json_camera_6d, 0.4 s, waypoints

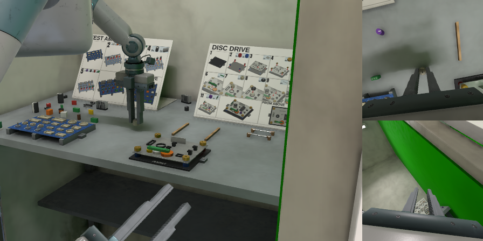R -12 130 697, 65 -62 44, 69 73 2, 30. L -157 -3 1512, 0 95 31, 88 15 -45, 23. Base. Camera 512, 1 -95 -31
{"right": {"position": [-0.012, 0.130, 0.697], "rotation": [0.328, -0.289, -0.899, 0.688, 0.725, 0.018], "gripper": 0.030}, "left": {"position": [-0.157, -0.003, 1.512], "rotation": [0.473, -0.275, 0.837, 0.881, 0.152, -0.448], "gripper": 0.023}, "base": [0.000, 0.000, 0.000]}

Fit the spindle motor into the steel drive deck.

{"right": {"position": [-0.012, 0.130, 0.696], "rotation": [0.326, -0.288, -0.901, 0.693, 0.721, 0.021], "gripper": 0.030}, "left": {"position": [-0.139, -0.017, 1.453], "rotation": [0.575, -0.253, 0.778, 0.818, 0.184, -0.545], "gripper": 0.000}, "base": [0.000, -0.001, 0.000]}
